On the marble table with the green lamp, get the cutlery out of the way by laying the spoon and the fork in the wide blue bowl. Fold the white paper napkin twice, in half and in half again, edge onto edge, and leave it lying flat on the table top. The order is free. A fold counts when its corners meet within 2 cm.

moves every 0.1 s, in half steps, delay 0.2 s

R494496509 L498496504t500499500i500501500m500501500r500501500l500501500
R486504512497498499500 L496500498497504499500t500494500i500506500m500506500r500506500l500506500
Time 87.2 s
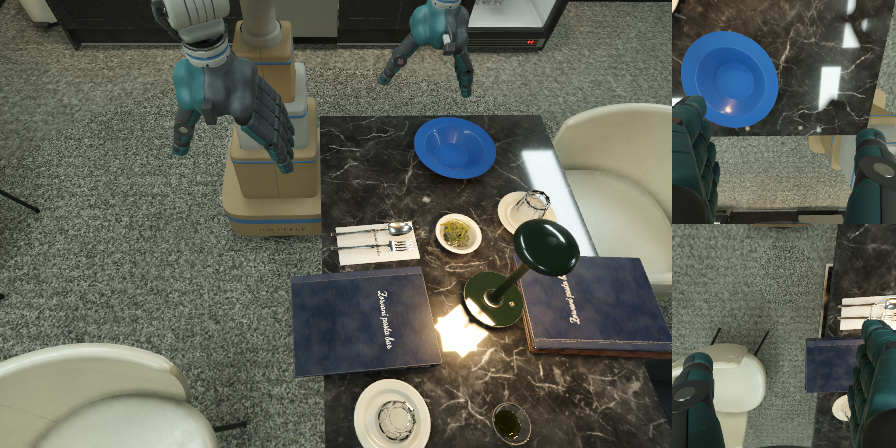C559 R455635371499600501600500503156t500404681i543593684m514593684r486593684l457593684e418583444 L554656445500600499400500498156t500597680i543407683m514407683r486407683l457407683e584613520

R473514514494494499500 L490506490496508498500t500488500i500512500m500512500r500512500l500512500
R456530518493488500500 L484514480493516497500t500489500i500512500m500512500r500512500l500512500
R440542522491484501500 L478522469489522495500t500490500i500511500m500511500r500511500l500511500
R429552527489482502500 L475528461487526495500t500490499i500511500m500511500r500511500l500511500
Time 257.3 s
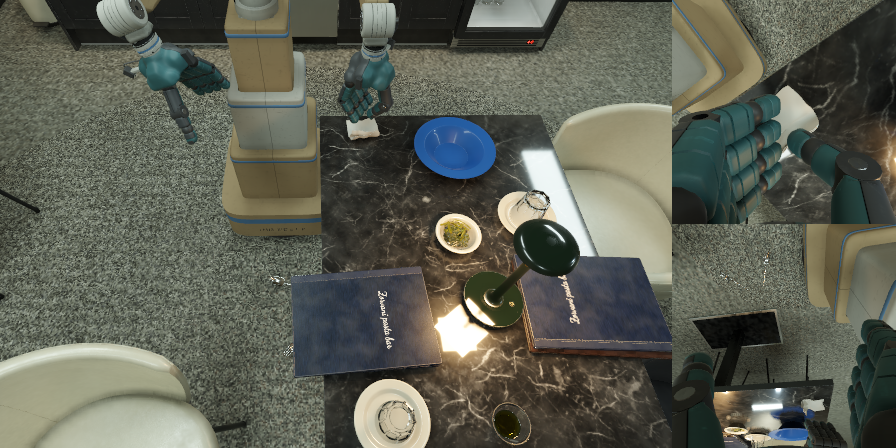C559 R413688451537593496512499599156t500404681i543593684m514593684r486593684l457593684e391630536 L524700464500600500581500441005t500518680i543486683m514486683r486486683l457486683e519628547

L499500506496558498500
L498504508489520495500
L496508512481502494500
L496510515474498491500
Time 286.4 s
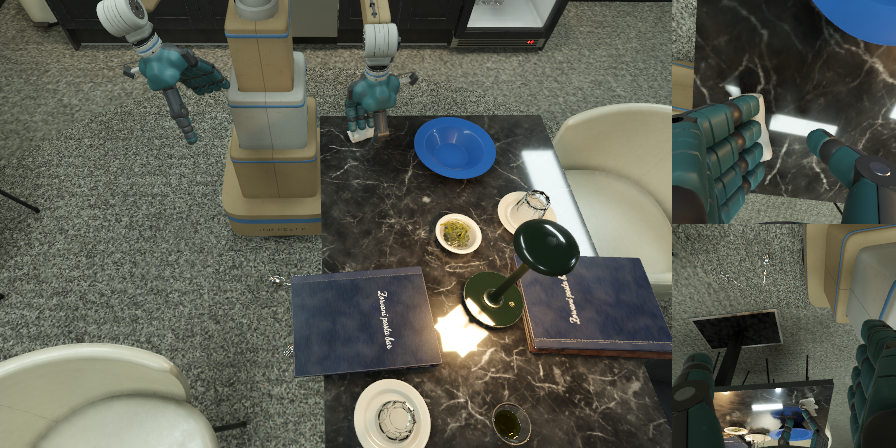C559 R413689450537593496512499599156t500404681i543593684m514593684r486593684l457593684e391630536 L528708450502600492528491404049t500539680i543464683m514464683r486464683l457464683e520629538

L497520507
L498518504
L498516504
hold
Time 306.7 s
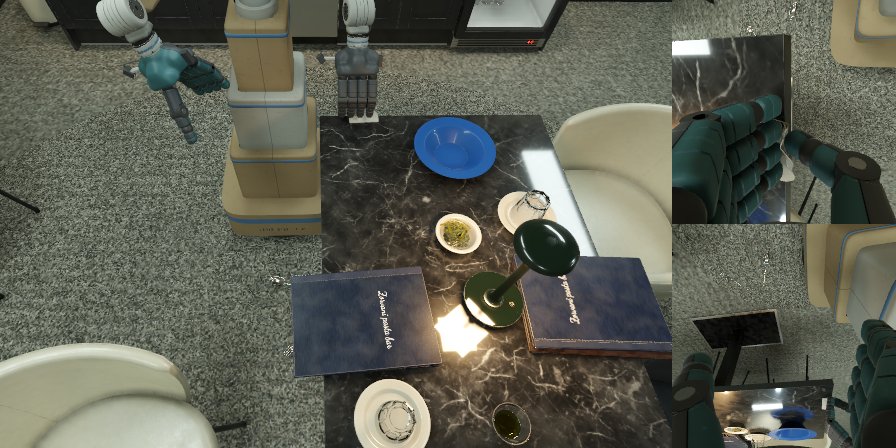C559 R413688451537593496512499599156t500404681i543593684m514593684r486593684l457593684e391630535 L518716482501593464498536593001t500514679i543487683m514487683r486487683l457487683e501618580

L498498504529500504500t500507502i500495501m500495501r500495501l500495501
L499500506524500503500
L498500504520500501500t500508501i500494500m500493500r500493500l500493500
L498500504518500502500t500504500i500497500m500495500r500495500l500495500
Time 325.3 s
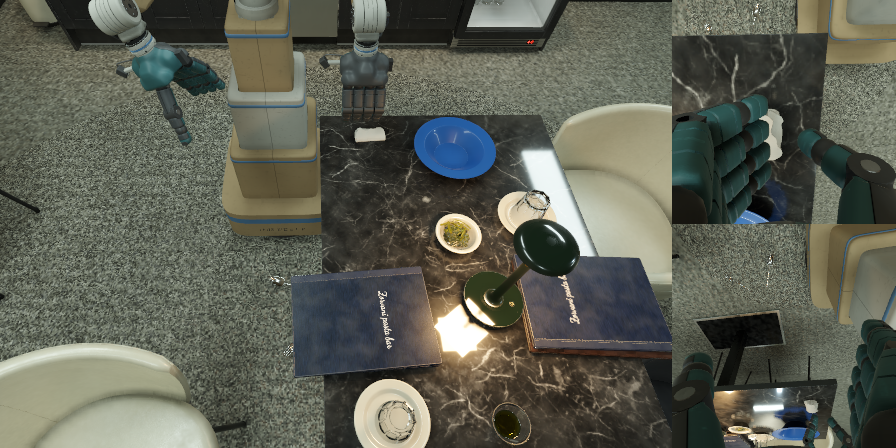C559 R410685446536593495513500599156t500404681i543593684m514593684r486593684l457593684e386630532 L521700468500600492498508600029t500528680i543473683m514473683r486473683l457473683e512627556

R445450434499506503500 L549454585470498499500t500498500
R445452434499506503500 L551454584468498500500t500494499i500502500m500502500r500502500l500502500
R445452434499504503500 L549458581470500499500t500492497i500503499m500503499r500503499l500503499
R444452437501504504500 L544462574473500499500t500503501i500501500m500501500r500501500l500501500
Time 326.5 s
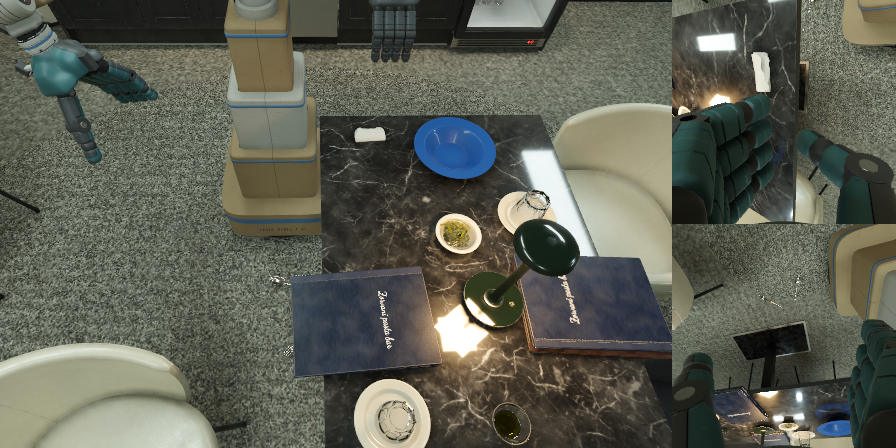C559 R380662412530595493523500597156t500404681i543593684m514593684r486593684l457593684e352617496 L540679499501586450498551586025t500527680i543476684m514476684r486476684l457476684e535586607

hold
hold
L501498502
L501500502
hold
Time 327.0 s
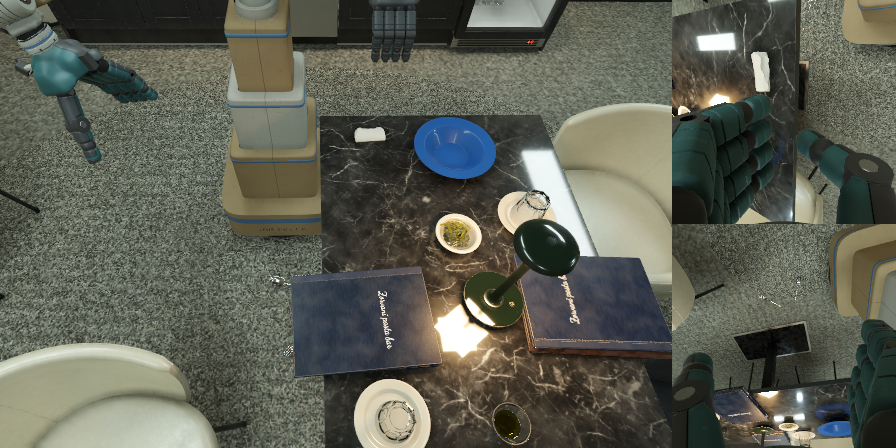C559 R380662412530595492523501597156t500404681i543593684m514593684r486593684l457593684e352617497 L540679499501586450498550586025t500527680i543476684m514476684r486476684l457476684e535586607

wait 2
R499498503
R499502503 L500502500
R501510502e503514498 L500510500e503516498
R501518502e502524496 L499518503e504524499
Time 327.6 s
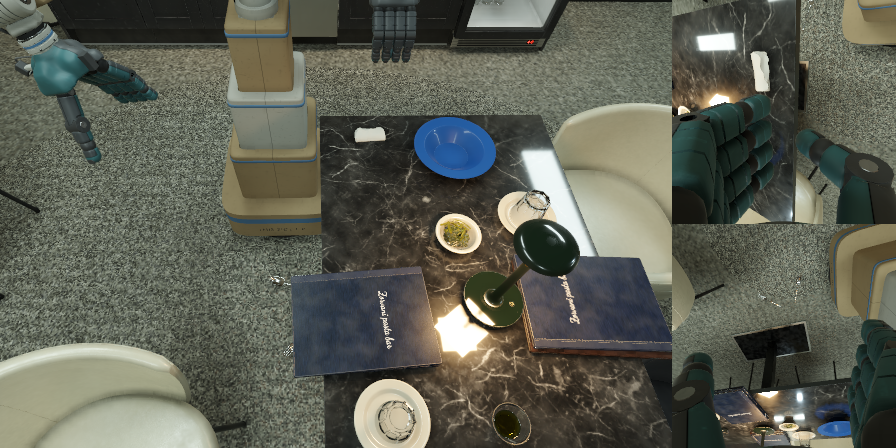C559 R380662412530595492523501597156t500404681i543593684m514593684r486593684l457593684e352617497 L540679499501586450498550586025t500527680i543476684m514476684r486476684l457476684e535586607

R499524503e501530497 L499524503e504528499
R498528501e501532497 L499530503e502534499
R498536501e501538497 L498536501e501540497
R498542501e502542499 L498542501e499546498
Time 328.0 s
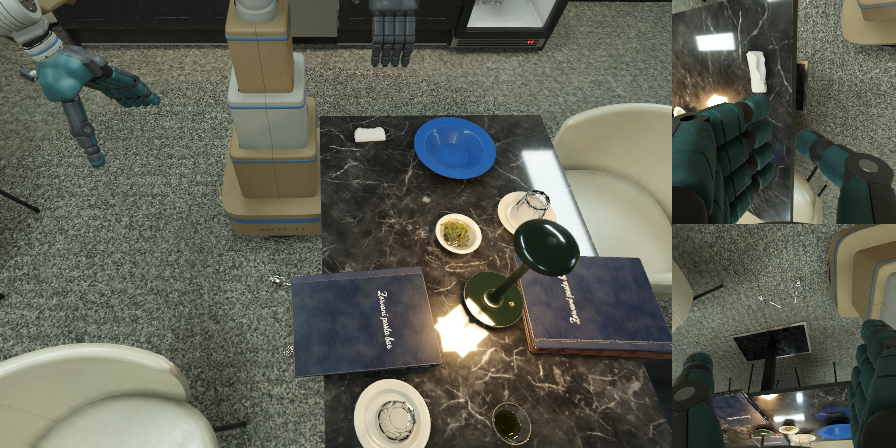C559 R380666412530595492523501597156t500404681i543593684m514593684r486593684l457593684e352621497 L540683499501586450498550586025t500527680i543476684m514476684r486476684l457476684e536590607

R499548503e504544499 L498548501e498550497
R499550503e506546501 L499550503e495550496
R499546503e503544501 L501546502e498548497
R499538503e502542499 L499540503e503542498
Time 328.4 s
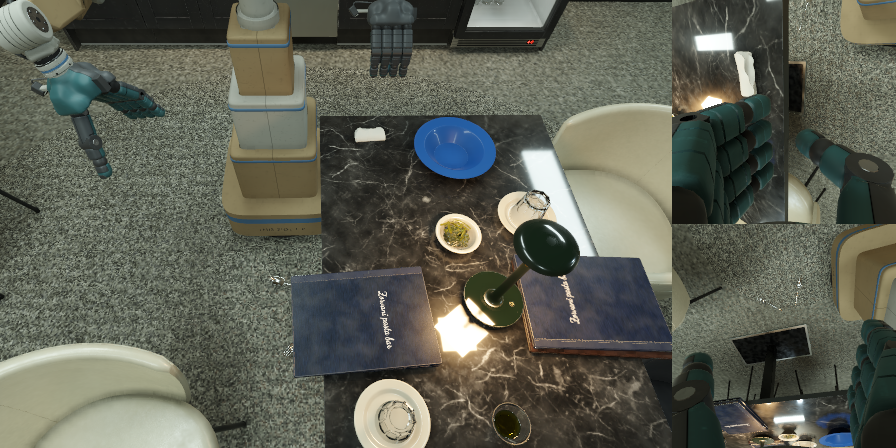C559 R380676412530595492523501597156t500404681i543593684m514593684r486593684l457593684e352630497 L540693499501586450498550586025t500527680i543476684m514476684r486476684l457476684e535600607

R499538503e502542499 L499540503e502544499
R498540501e502542499 L499540503e501544497
R498542501e503542498 L499542503e501544497
R498538501e501542497 L499538503e503542498
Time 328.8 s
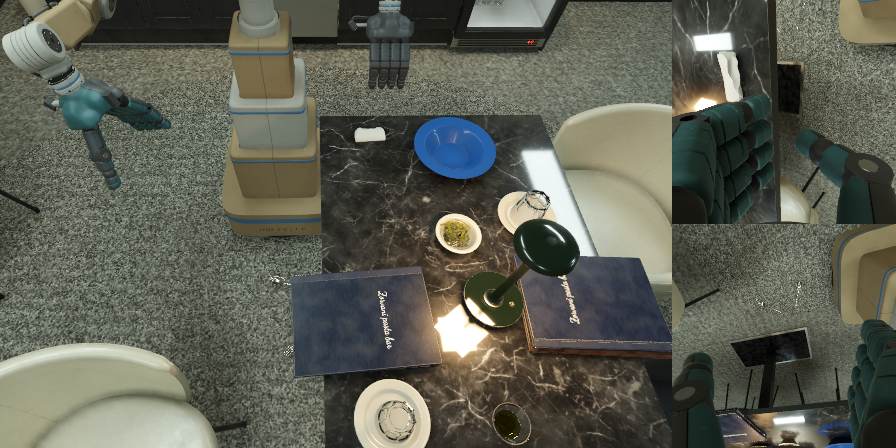C559 R380686412530595492523501597156t500404681i543593684m514593684r486593684l457593684e353640497 L540703499501586450498550586025t500527680i543476684m514476684r486476684l457476684e534610607

R501538502e501542497 L499538503e503542498
R501540502e502542499 L499540503e502544496
R499538503e502542499 L501540502e502542496
R499540503e502542499 L500540500e501544497
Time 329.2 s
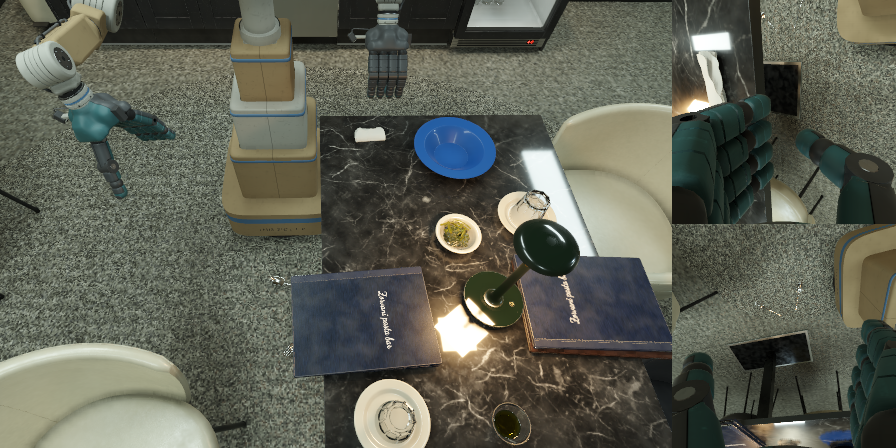C559 R380696412530595492523501597156t500404681i543593684m514593684r486593684l457593684e353649497 L540712499501586450498550586025t500527680i543476684m514476684r486476684l457476684e535619607

R498538501e501542497 L498540501e501542497
R499538503e501542497 L499538503e503542498
R498538501e501542497 L499540503e503542498
R499540503e501542497 L499540503e503542498
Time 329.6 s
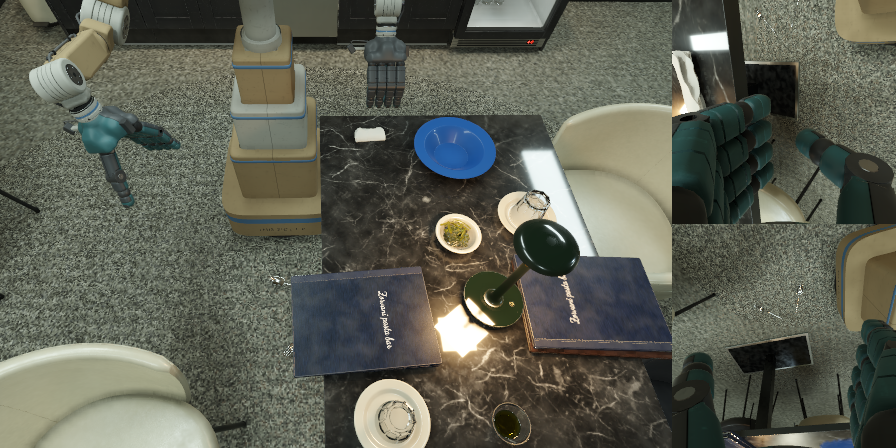C559 R380705412530595492523501597156t500404681i543593684m514593684r486593684l457593684e353659497 L540722499501586450498550586025t500527680i543476684m514476684r486476684l457476684e534628607

R499542503e502542499 L498540501e501544497
R499540503e501542497 L499538503e502542496
R499542503e501542497 L501542502e502542496
R500538500e501542497 L501540502e502540496
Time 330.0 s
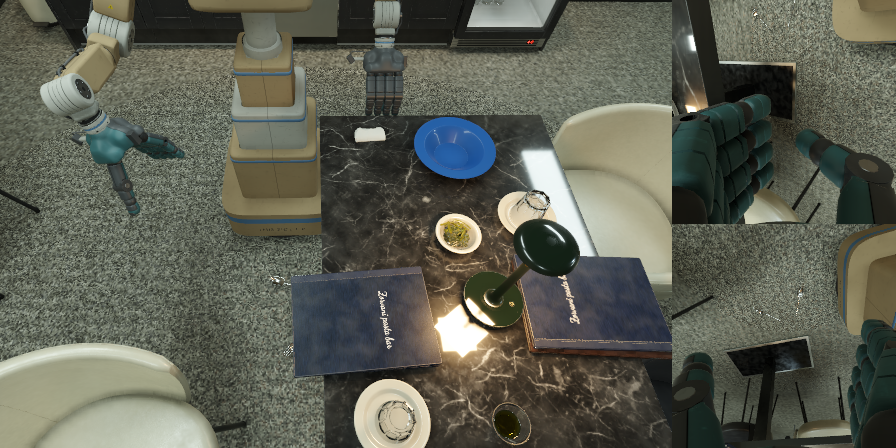C559 R380714412530595492523501597156t500404681i543593684m514593684r486593684l457593684e352668497 L540731499501586450498550586025t500527680i543476684m514476684r486476684l457476684e534637607

R500540500e501542497 L498540501e502542496
R498540501e501544497 L498540501e502542496
R499542503e501544497 L498540501e502542496
R499540503500500500500e501544497 L501540502e502540496
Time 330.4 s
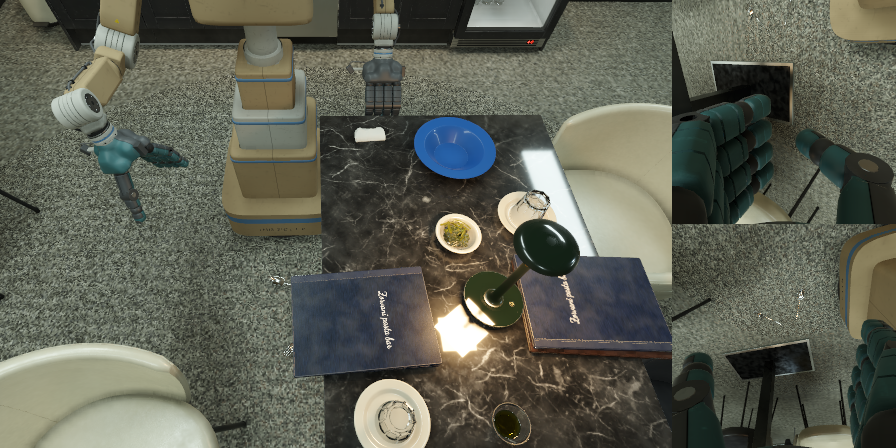C559 R380724412530595492523501597156t500404681i543593684m514593684r486593684l457593684e352677497 L540740499501586450498550586025t500527680i543476684m514476684r486476684l457476684e535646606

R501538502e501542497 L501540502e502540496
R501538502e501542497 L499538503e502540496
R499536503e498542497 L498536501e503538498
R498538501e498542497 L499538503e504540495
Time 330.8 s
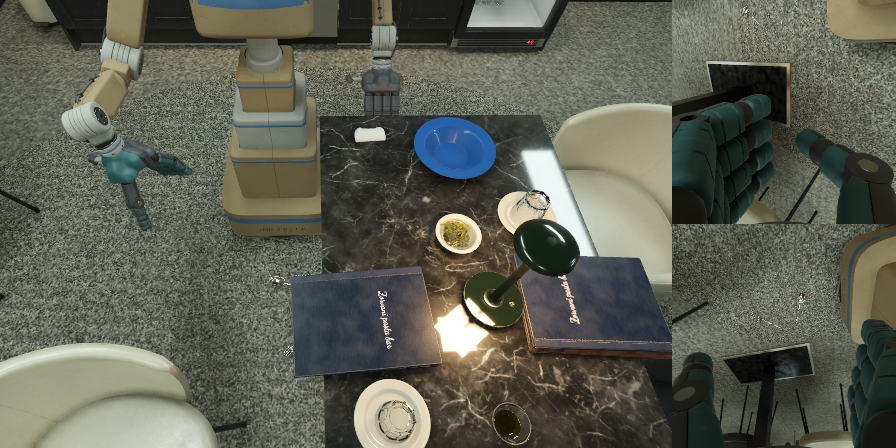C559 R380733412530595492523500597156t500404681i543593684m514593684r486593684l457593684e352687497 L540750499501586450498550586025t500527680i543476684m514476684r486476684l457476684e535654606

R498542501e501542497 L499542503e501542494
R501540502e501542497 L498540501e501540494
R501536502e498542497 L500538500500500500500e504538495
R498536501e498542497 L501538502e504538495
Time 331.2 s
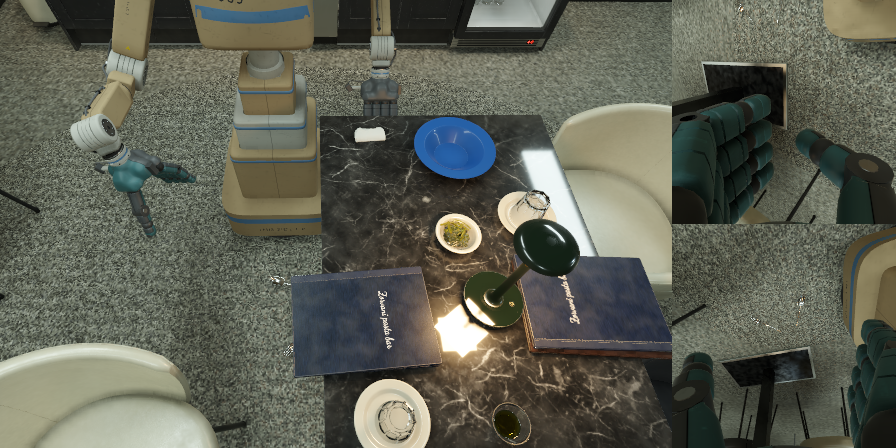C559 R380743412530595493523500597156t500404681i543593684m514593684r486593684l457593684e351696497 L540759499501586450498550586025t500527680i543476684m514476684r486476684l457476684e535662605

R498538501e498542497 L500538500e504536495
R500534500e497542495 L498534501e505534497
R500528500e494540495 L500528500e510530498
R498520501e495532496 L500522500e508522497
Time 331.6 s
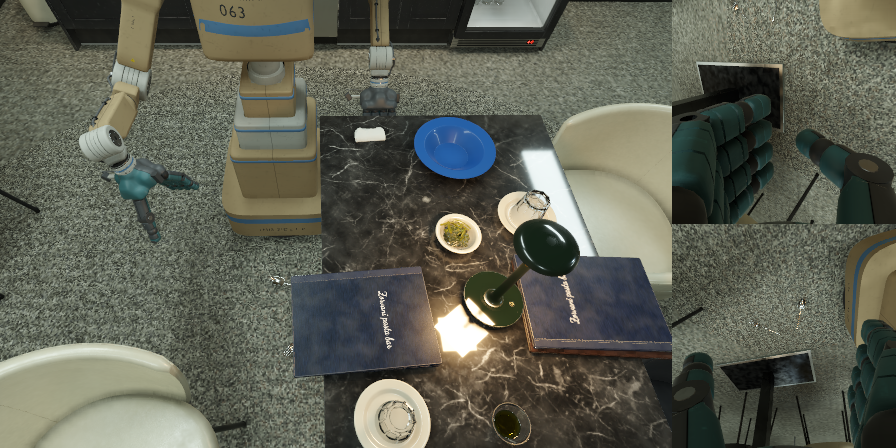C559 R380751412530595492523500597156t500404681i543593684m514593684r486593684l457593684e350706497 L540768499501587450498550586025t500527680i543476684m514476684r486476684l457476684e535670605

R499514503e498520497 L498514501e503518498
R501506502e501510497 L499508503e499510498
hold
hold
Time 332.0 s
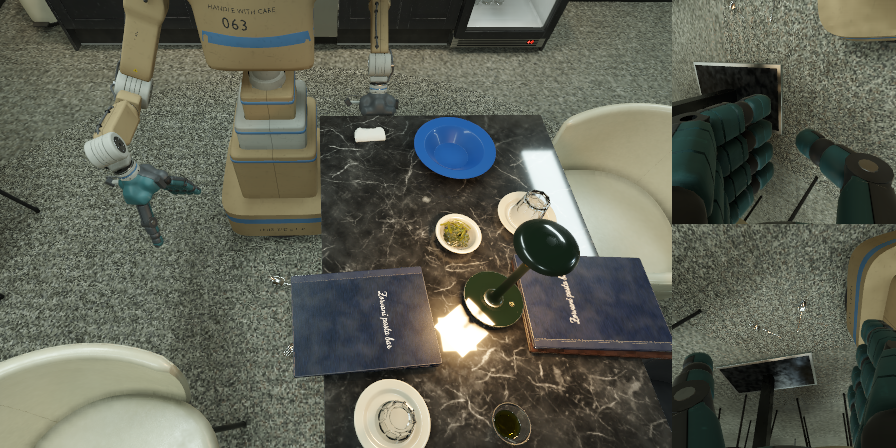C559 R380756412530595492523501597156t500404681i543593684m514593684r486593684l457593684e349713496 L540773499501586450498550586025t500527680i543476684m514476684r486476684l457476684e537675604

hold
hold
R498502501 L500502500
R498508501e502510499 L498506501e501510497
R499516503e501518497 L499514503e502516499
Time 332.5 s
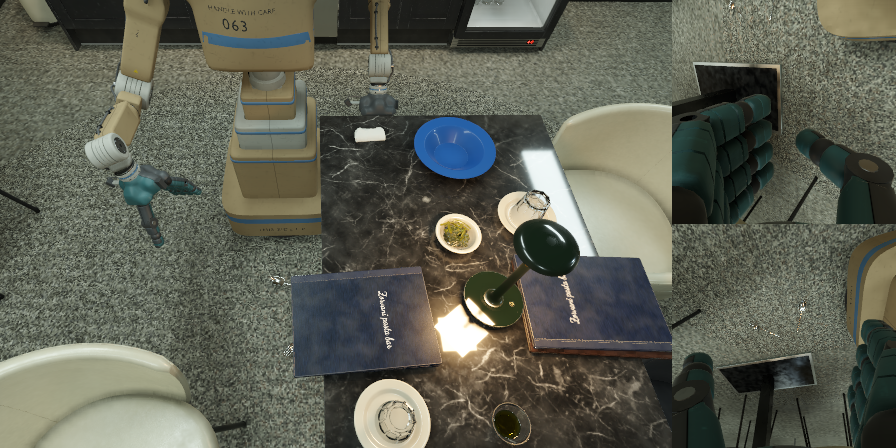C559 R380757412530595492523501597156t500404681i543593684m514593684r486593684l457593684e349713496 L540774499501586450498550586025t500527680i543476684m514476684r486476684l457476684e537675604

R499522503e499526498 L499522503e502520496
R501528502e499532498 L501528502e502526496
R501536502e498538497 L499536503e501532494
R499542503e498544497 L499542503e500538493
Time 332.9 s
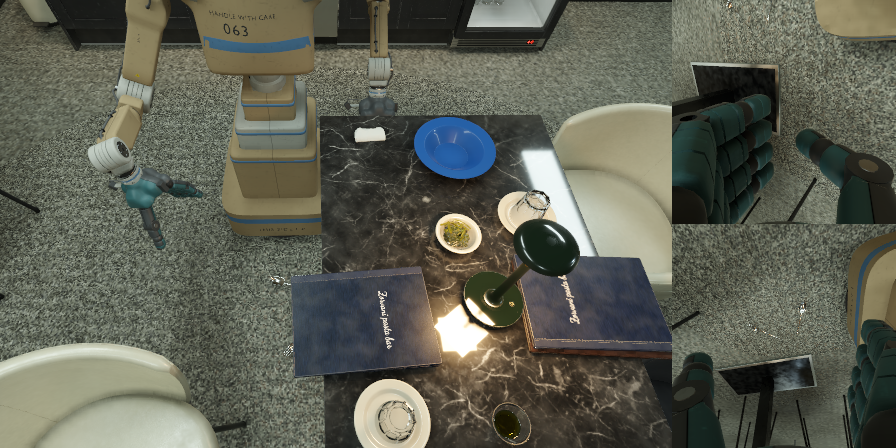C559 R380762412530595492523500597156t500404681i543593684m514593684r486593684l457593684e349716496 L540778499501587450498550587025t500527680i543476684m514476684r486476684l457476684e536678604

R498548501500500500500e499546498 L498548501500500500500e497544492
R498552501e500546500 L500550500e494546492
R499546503e499544498 L501544502e497540492
R499540503e496542498 L499538503e503534493
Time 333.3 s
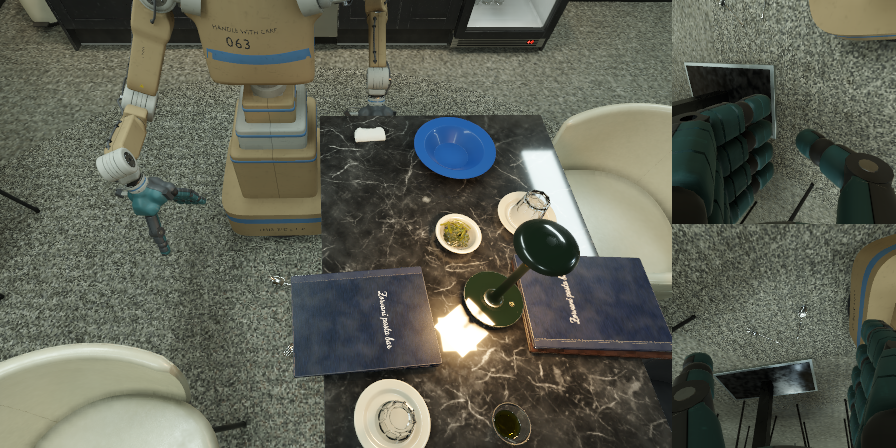C559 R380772412530595493523500597156t500404681i543593684m514593684r486593684l457593684e348726496 L540788499501587450498550587025t500527680i543476684m514476684r486476684l457476684e536686603

R498536501500500500500e495542496 L499538503e503534493
R500538500e497542495 L500538500e503536493
R501540502e498542497 L500540500e502536492
R499540503e496542498 L499538503e503534493
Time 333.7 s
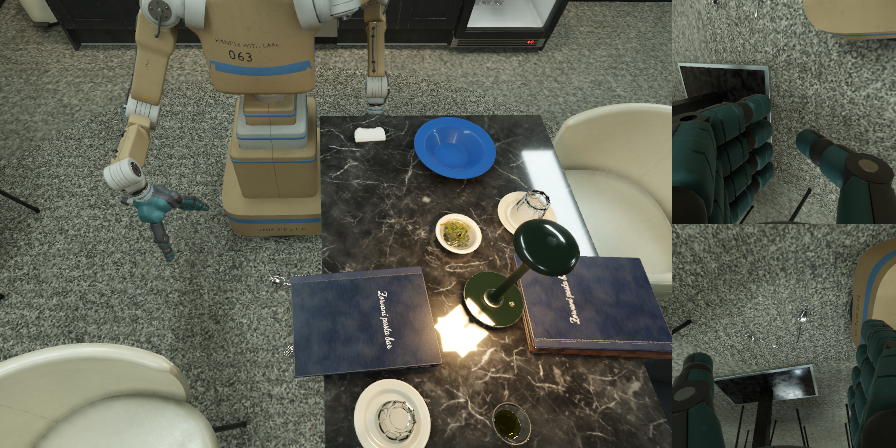C559 R380782412530595493523500597156t500404681i543593684m514593684r486593684l457593684e347735496 L540798499501587450498550587025t500527680i543476684m514476684r486476684l457476684e536694602

R499540503e495542496 L499540503e502534492
R500538500500500500500e494542495 L499538503502500499500e504532492
R500540500e494542495 L501540502e503534491
R499540503e493542497 L500538500500500500500e503532491
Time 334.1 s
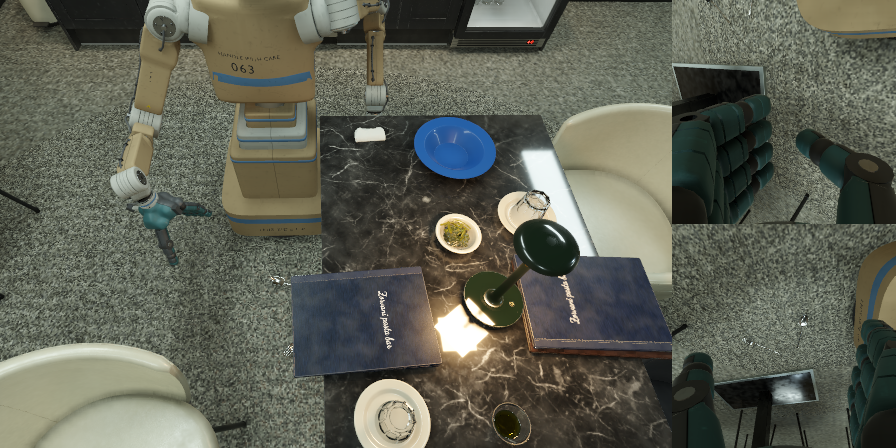C559 R380791412530595493523500597156t500404681i543593684m514593684r486593684l457593684e346744496 L540807500501587450498550587025t500527680i543476684m514476684r486476684l457476684e536701601

R499540503e493542497 L498540501e502534492
R501542502e495542496 L499542503e499534491
R500540500e495540496 L501540502e500534490
R498536501e492538496 L500538500e503532491
